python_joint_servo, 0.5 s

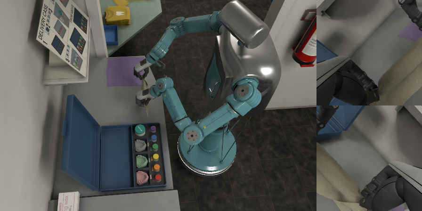R joints 59 29 -63 107 31 -86 57, 511 -99 133, -1 0 -100, 99 11 -1, 1, tips 14 36 124, 21 50 126, 4 54 125. L joints 53 23 -56 107 24 -93 55, 504 82 134, -1 0 -100, -100 6 1, 1, tips 15 -35 125, 21 -51 126, 5 -52 125. Torso joints 379. Base. Camera 523 939 1454, -6 -54 -84, -100 6 4
right.servo_j([1.032, 0.513, -1.103, 1.870, 0.546, -1.493, 1.001])
right.gripper.move(0.001)
right.move_thumb(0.014, 0.036, 0.124)
right.move_index(0.021, 0.050, 0.126)
right.move_middle(0.004, 0.054, 0.125)
left.servo_j([0.922, 0.395, -0.977, 1.870, 0.415, -1.619, 0.960])
left.gripper.move(0.001)
left.move_thumb(0.015, -0.035, 0.125)
left.move_index(0.021, -0.051, 0.126)
left.move_middle(0.005, -0.052, 0.125)
torso.move(0.379)
base.move(0.000, 0.000, 0.000)

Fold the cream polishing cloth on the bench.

right.servo_j([1.042, 0.509, -1.097, 1.867, 0.556, -1.502, 0.996])
right.gripper.move(0.000)
right.move_thumb(0.016, 0.046, 0.121)
right.move_index(0.020, 0.043, 0.123)
right.move_middle(0.004, 0.052, 0.124)
left.servo_j([0.931, 0.393, -0.970, 1.870, 0.425, -1.629, 0.955])
left.gripper.move(0.000)
left.move_thumb(0.016, -0.048, 0.121)
left.move_index(0.021, -0.042, 0.122)
left.move_middle(0.004, -0.048, 0.124)
